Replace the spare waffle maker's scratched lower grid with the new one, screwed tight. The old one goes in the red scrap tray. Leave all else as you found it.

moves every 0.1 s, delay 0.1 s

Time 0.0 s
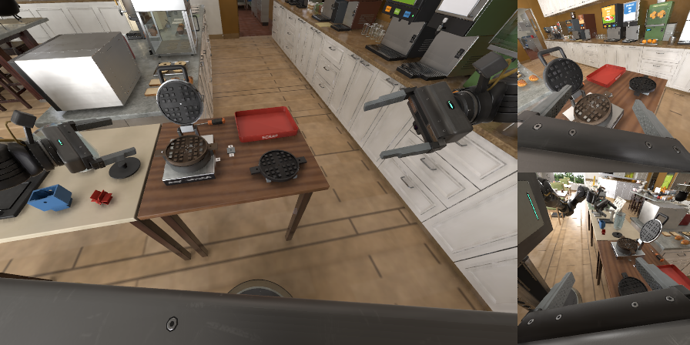C551 R561557323408538505493469595110e652561268 L407576342561526575568532434110e352595242

hold
R499501501497502499500 L506501497496502497500
R498503503492505498500 L516502492489504494500
R497507506484510496500 L528503487482507490500
R495510509476515494500 L536504483476509487500
R494513510471519493500 L540504480472510485500
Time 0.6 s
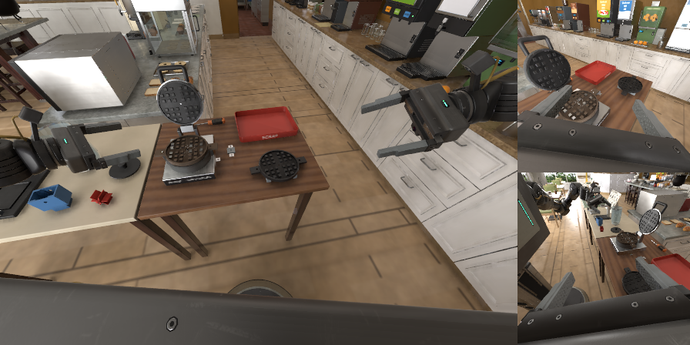C551 R560559325410542508501483599110e652561270 L414577339568531566566513426110e351592244

R493514511469522493500 L540504479471510486500
R493515510469524494500 L540504478470510487500
R493515509469525494500 L539503478470509489500
R494515508469525495500e493488513 L539503478469509491500e499480528
R493516507470526495500e495482510 L539503479468509493497e506492537
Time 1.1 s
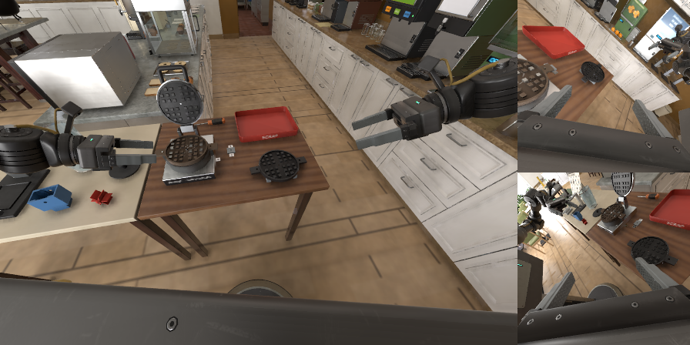C551 R557566330420558514538532587110e647559278 L434579328584541536551461424110e347579253

R494516506471527495500e496480509 L539503479468508495500e514504544
R493516505472528495500e494480511 L539502478467508496481
R494516504473528496500e494480510 L538502478467508498500
R494517502473528496460e491483512 L538503479467508500475
R494518501474529496460e490482513 L538502479468508502500e527507547
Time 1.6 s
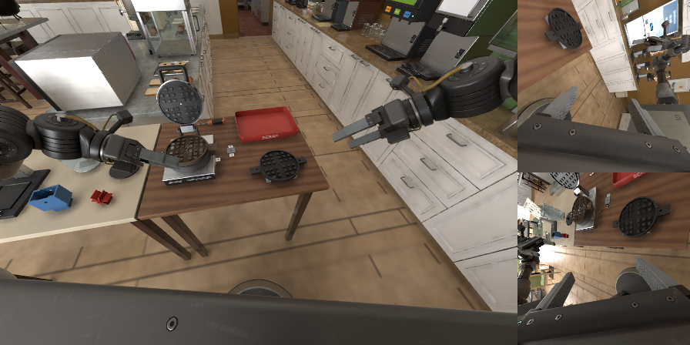C551 R554574332431570517569558543110e644550283 L451581319590544504539425447091e354581273

R495519500475529495460e489483514 L535503480470507504481e524501541
R495518500476530495469e489477512 L528500483475506504500
R496519497476531495500e486479513 L521501486481505503500
R496519496478532494500e487480513 L513500491488503502500e510501513
R497519495479532494500e486481513
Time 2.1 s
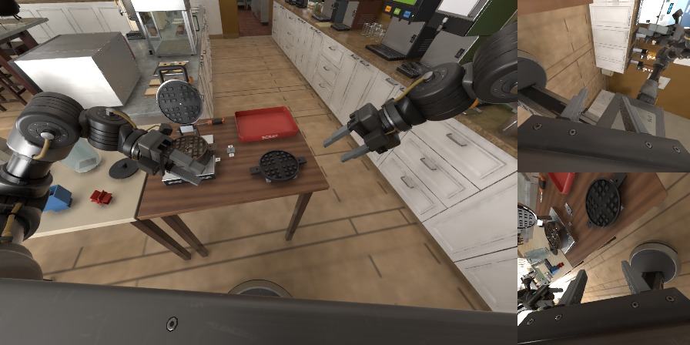C551 R551584332447583515579555472062e639541289 L467582310586543472540410484058e365583292

R499520495480533493500e484478513
R501520493481533493500e484476511
R503520492482534492500e483479512
R504520491483534492500e481480512
R506520491485534491500e480480512
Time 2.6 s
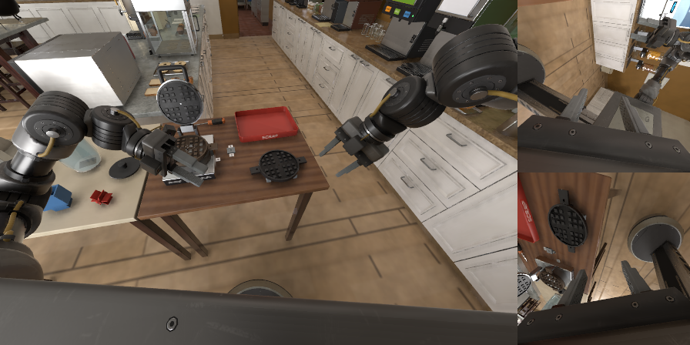C551 R551593329465593511552529420062e632530295 L468581309586542470540409486058e366582293

R508519490486535490500e479478511
R510518489488535489500e479480511
R512518488489536488500e478480511
R514516488491534488500e478480509
R514513490493531489500e480481507
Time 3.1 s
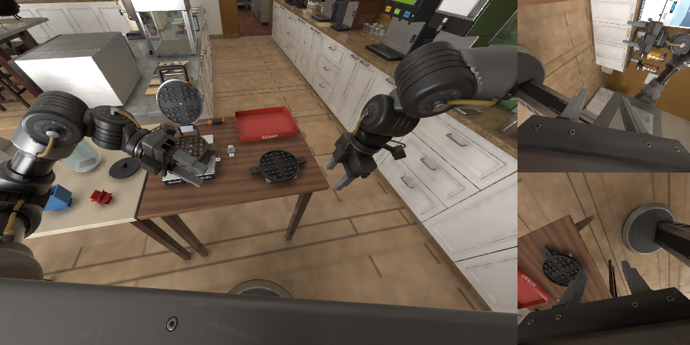C551 R555602324485599505505506400062e622521301 L468581309586542470540409486058e366582293

R512510492495524491500e485488506
R509506494497517494500e490494504
R505503496498509497500
hold
hold
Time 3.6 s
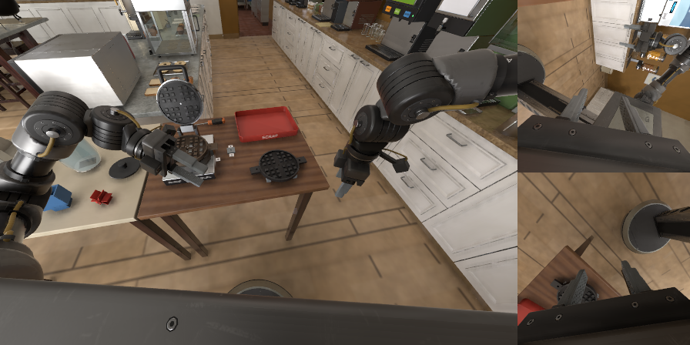C551 R560606321500600500468500405062e615516303 L468581309586542470540409486058e366582293

hold
B501500500
B509500499
B522500498
B537500496
B549500495
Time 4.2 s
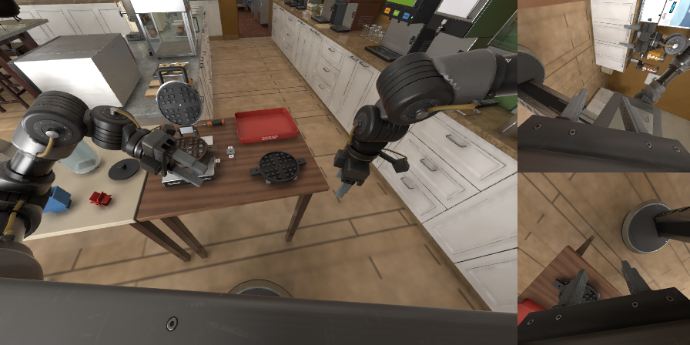C551 R560606321500600500468500405062e615516306 L468581310586543471540410486058e366582295

B558500494
B563500493
B563500493
B559499493
B550500495
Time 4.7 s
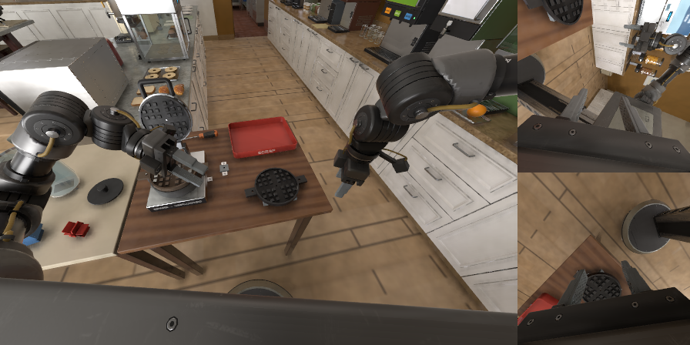C551 R560607321500600500468500405062e615516303 L468581309586542470540409486058e366582293

B539500497
B525500499
B512500500
B510500513
B519500532
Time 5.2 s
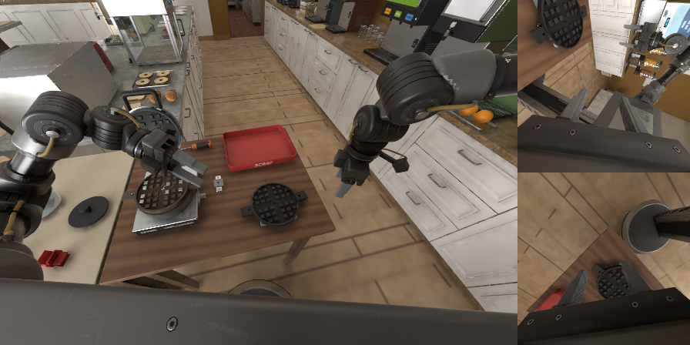C551 R560607320500600499468499405062e615516302 L468582309586542470540409487058e366582292

R499500502 B530501550
L497503507 B538502560
R497503507 B540502562
B535502554
B525501539
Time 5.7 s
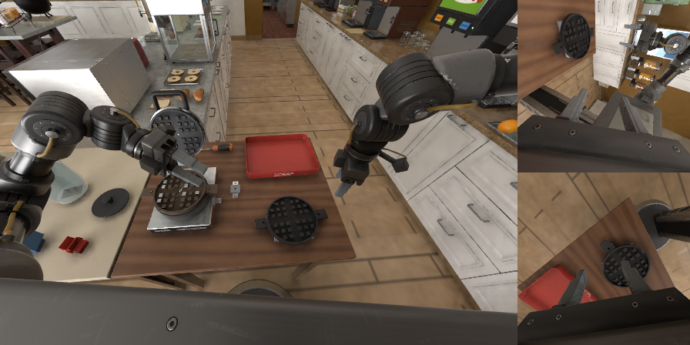C551 R560607321500600499468499405062e615516302 L467582309586542470540409487058e366582292

B513500521
R503498495501500500500 L503498495
B501500501
B502500502
B503500505
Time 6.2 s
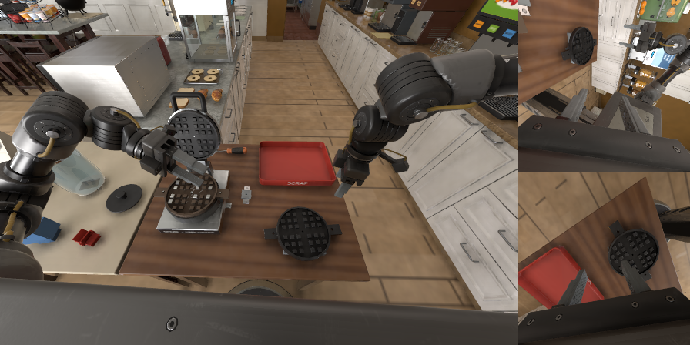C551 R560607321500600500468500405062e615516304 L468581309586542470540409486058e366582293

B504500507
B505500509
B506500510
B507500511
B508500511
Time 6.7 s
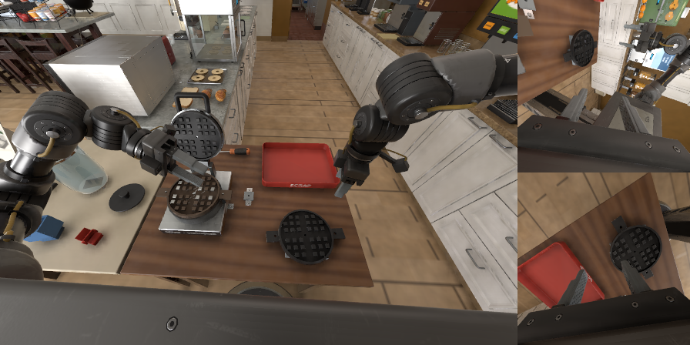C551 R560607321500600500468500405062e615516304 L468581309586542470540409486058e366582293

B508500512
B509500514
B509500515
B510500516
B510500516
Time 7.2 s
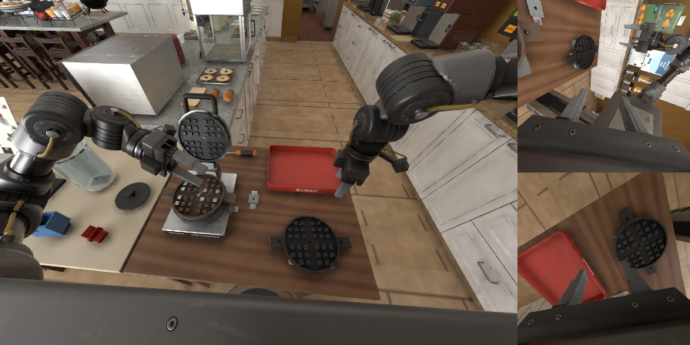C551 R560607321500600500468500405062e615516304 L468581309586542470540409486058e366582293

B511500518
R500500500 B512500518
B512500518
B512500518
B511500518
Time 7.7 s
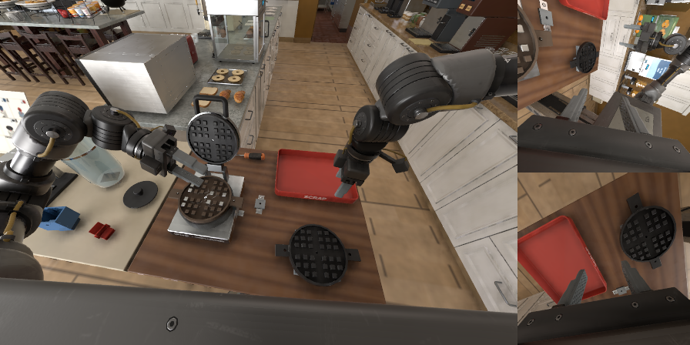C551 R560607321500600500468500405062e615516303 L468581309586542470540409486058e366582293

B511500518
B511500518
B511500517
B511500516
B511500516
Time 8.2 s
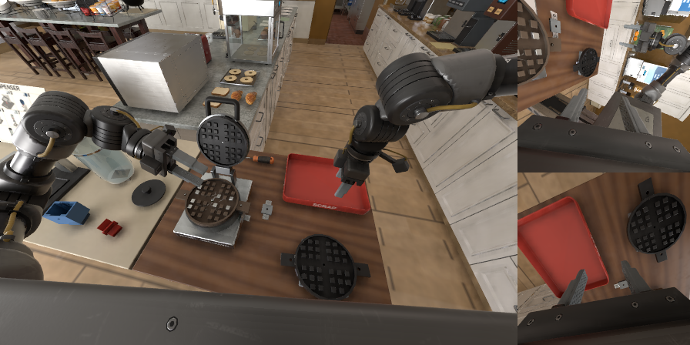C551 R560607321500600500468500405062e614516305 L468581309586542470540409486058e366582293

B510500516
B509500515
B508500513
B508500512
B507500511
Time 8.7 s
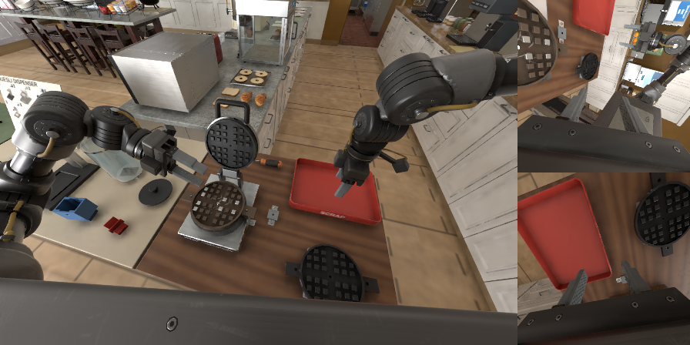C551 R560607321500600500468500405062e615516304 L468581309586542470540409486058e366582293

B507500510
B505500508
B504500507
B503500505
B503500504
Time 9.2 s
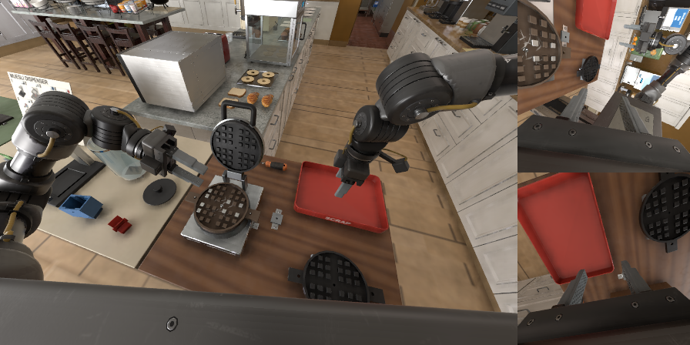C551 R560607321500600500468500405062e615516304 L468581309586542470540409486058e366582293

hold
hold
hold
hold
hold
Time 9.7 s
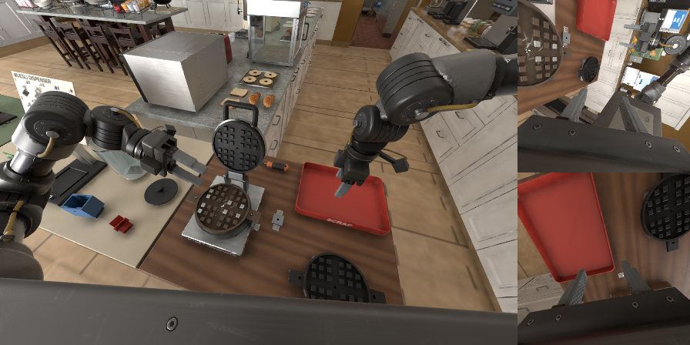C551 R560607321500600500468500405062e615516303 L468581309586542470540409486058e366582293

hold
hold
hold
hold
hold
hold
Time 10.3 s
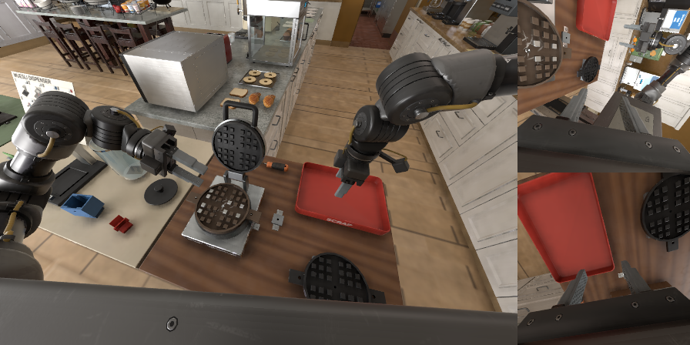C551 R560607321500600500468500405062e615516304 L468581309586542470540409486058e366582293

hold
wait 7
R502505512
R503511526
R505518539500499500500
R505521546
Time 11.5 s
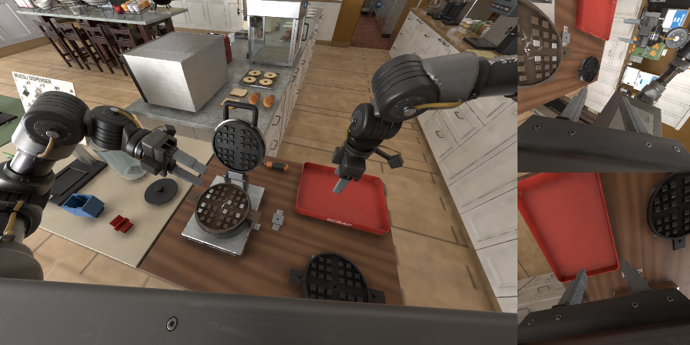C551 R561609327500600500468500405062e614518305 L468581309586542470540409486058e366582293

R506522549500499500500
R504522550e480514516
R498522548501499500500
R490522548501499500503
R479521544501499500500
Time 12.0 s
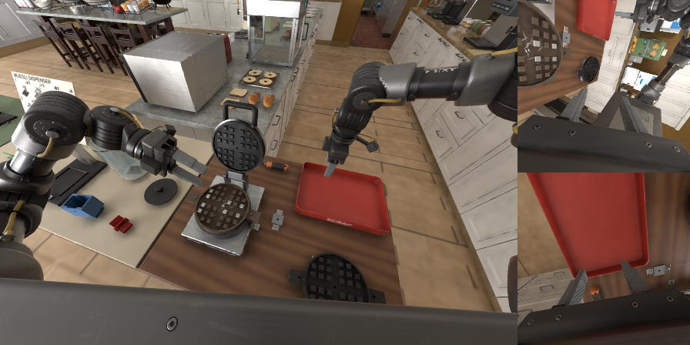C551 R562620351500600499470499405062e606526313 L468581309586543470540410486058e366582293

R470520540501499499497
R460518533
R455516528501500500494
R452515525
R453514524
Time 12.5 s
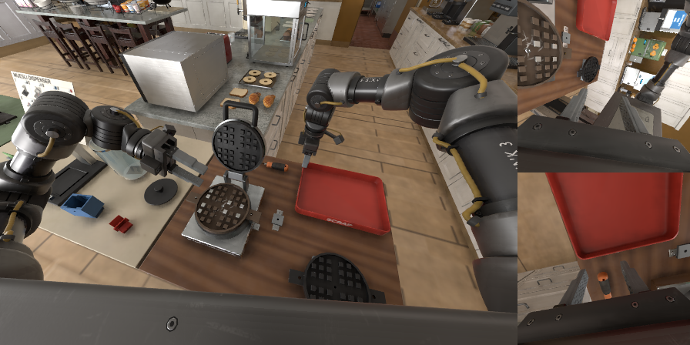C551 R548628367500600499471499404059e583535322 L468581309586543470540409486058e366582293

R454514523
R458513521
R467509517
R476506512
R488503506
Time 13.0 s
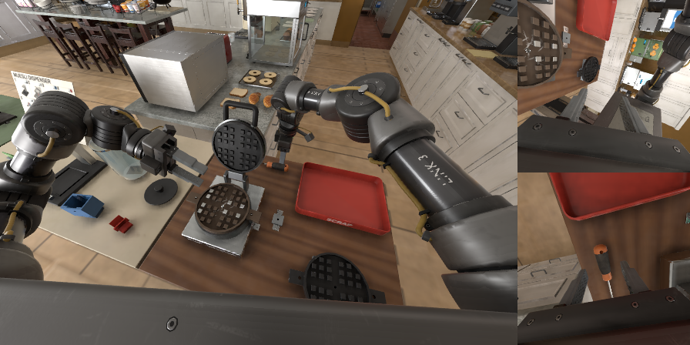C551 R526635378500600499471499404059e554546324 L468581309586542470540409486058e366582293

hold
hold
R500500501
hold
R499500500
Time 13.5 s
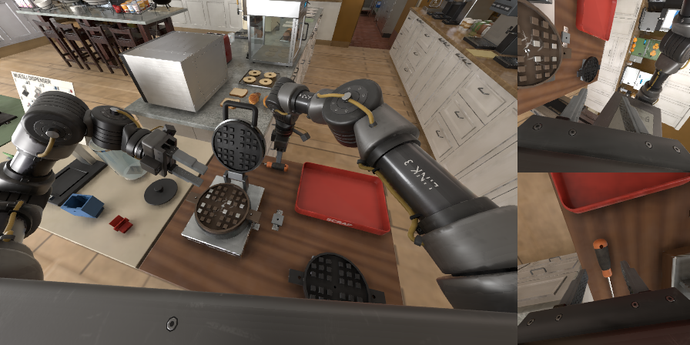C551 R524636379500600500471500404059e548548323 L468581309586542470540409486058e366582293

hold
hold
hold
hold
R500514500501500502500
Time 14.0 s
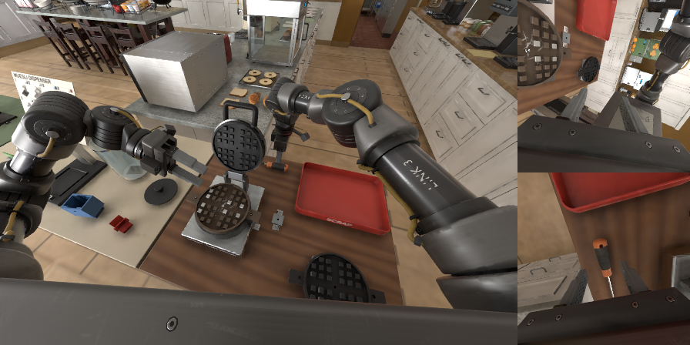C551 R524636379500600500471500404059e547549323 L468581309586542470540409486058e366582293

R501528500501500504497
R502541500501501505507
R501541501501501505490e507525501
R500535501501501503496e501523498
R499525500501500501500
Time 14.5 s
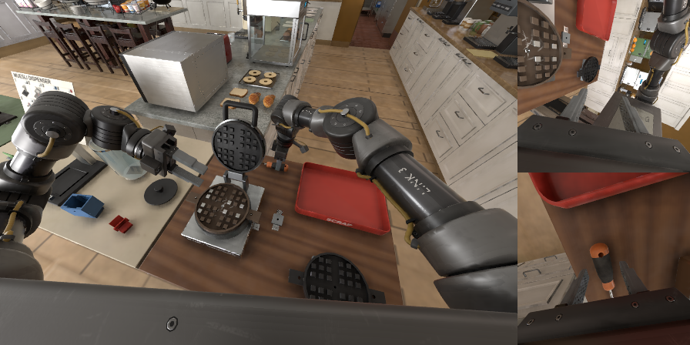C551 R524651379494600501470499405053e550557323 L468581309586543470540409486058e366582293

R498513500
hold
hold
R501500500500500500460
R501500500500500500460
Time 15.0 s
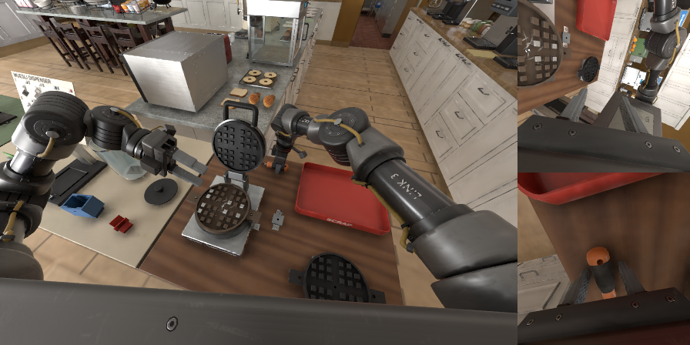C551 R524656379493600502470500405052e550562323 L468581309586542470540409486058e366582293

R500500500500500500460
R500499500500500500460
hold
hold
R500500500
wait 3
R502488499
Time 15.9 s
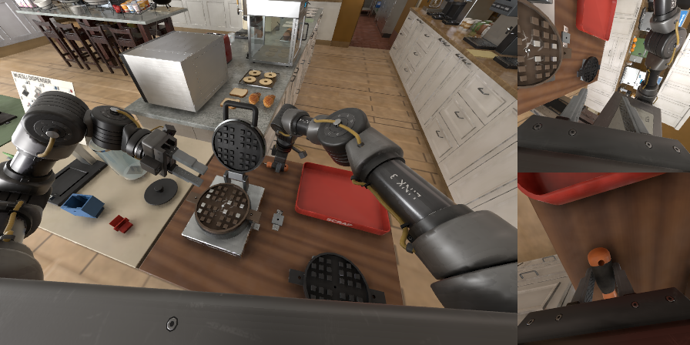C551 R524656379494600502470500405033e549562323 L468581309586542470540409486058e366582293

R506475498
R515464494
R524464488
R534470482
R540478477
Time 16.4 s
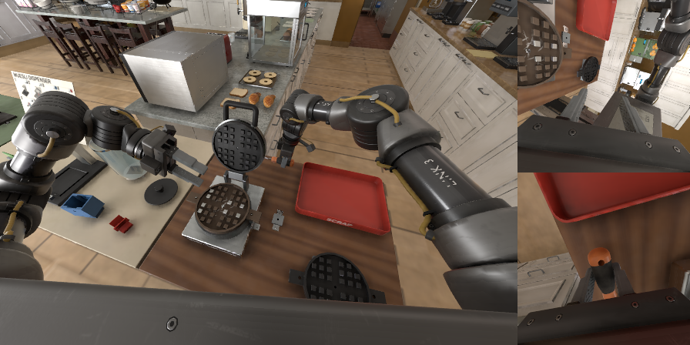C551 R529645377494600502470500405033e562552325 L468581309586542470540409486058e366582293

R543485475e562477493
R543487475
R541487476
R536488478
R529491483
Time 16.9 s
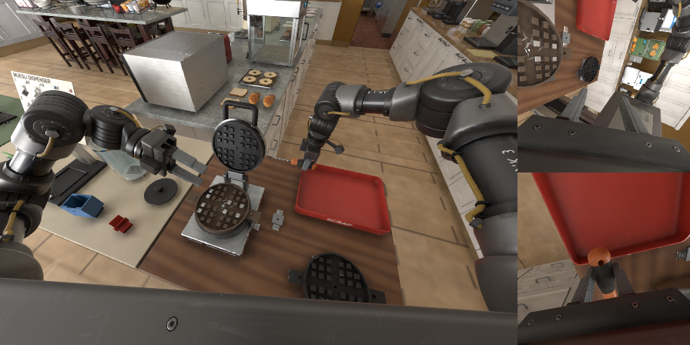C551 R550635365494600502470500405033e589541321 L468581309586542470540409486058e366582293

R521494488
R511497494500500500500
R504498498
hold
hold
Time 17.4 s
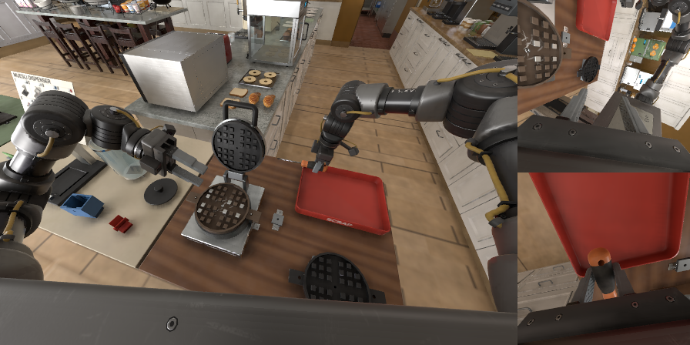C551 R558633361494600502470500405033e600538318 L468581309586542470540409486058e366582293

hold
hold
R500497500e500496500 Le500498499
R500494500e500493500 L500501500e500496497
R500490500e500489500 Le499495496
R500489499e500488500 Le499494496
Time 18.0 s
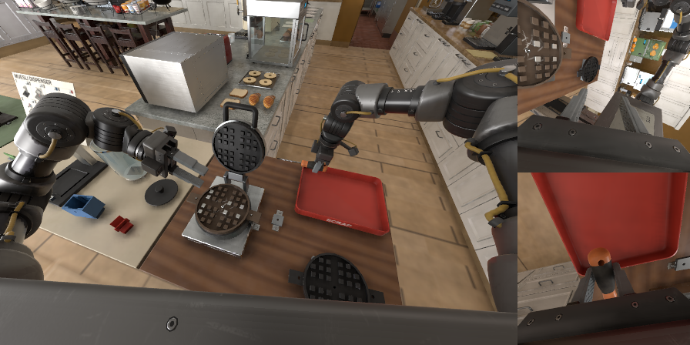C551 R558633361494600502470500405033e600538318 L468582309586542470540409486058e366583293

R500486499e500486500 Le499492495
R500482500e500483500 Le499490494
R500480500e500481500 Le499489494
R500479499e500480500 Le500489494
R500478499e500478500 Le500488493
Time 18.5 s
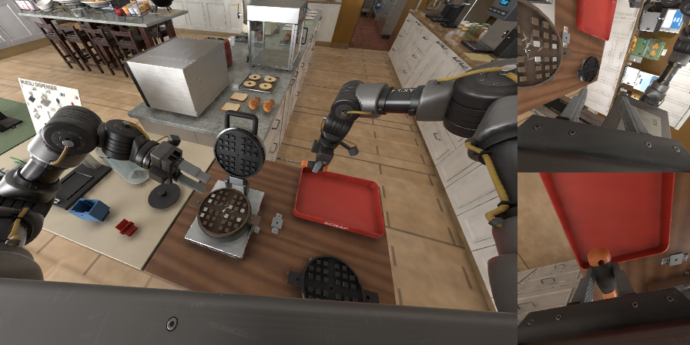C551 R558633361494600502470500405033e600539318 L468591309586542470540409486058e366586290

R500477500e500477500 Le500487493
R500476500e500476500 Le500486493
R500476500e500477500 Le500486494
R500476499e501477500 Le501486494
R500476500e501477500 Le501486494
